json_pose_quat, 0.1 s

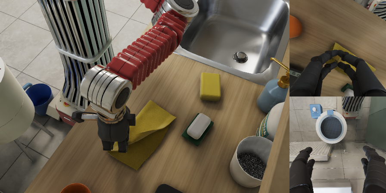R 533 -243 206, 0 0 -100, 0 100 0, 126, tips 18 -74 147, 18 74 147, -18 74 147, -18 -74 147. L 505 552 68, 0 -1 -100, -91 -41 0, 0, tips 18 4 147, 18 -5 148, -18 -8 147, -18 8 147. Camera 713 750 706, -47 -26 -84, -47 88 -2
{"right": {"position": [0.533, -0.243, 0.206], "rotation": [0.001, -0.001, -1.000, 0.000], "gripper": 0.126, "thumb": [0.018, -0.074, 0.147], "index": [0.018, 0.074, 0.147], "middle": [-0.018, 0.074, 0.147], "ring": [-0.018, -0.074, 0.147]}, "left": {"position": [0.505, 0.552, 0.068], "rotation": [0.004, 0.839, -0.545, 0.003], "gripper": 0.000, "thumb": [0.018, 0.004, 0.147], "index": [0.018, -0.005, 0.148], "middle": [-0.018, -0.008, 0.147], "ring": [-0.018, 0.008, 0.147]}}

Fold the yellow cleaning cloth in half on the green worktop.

{"left": {"position": [0.513, 0.569, 0.050], "rotation": [0.002, 0.827, -0.563, -0.002], "thumb": [0.018, -0.014, 0.137], "index": [0.018, 0.023, 0.131], "middle": [-0.018, 0.018, 0.133], "ring": [-0.018, -0.019, 0.132]}}
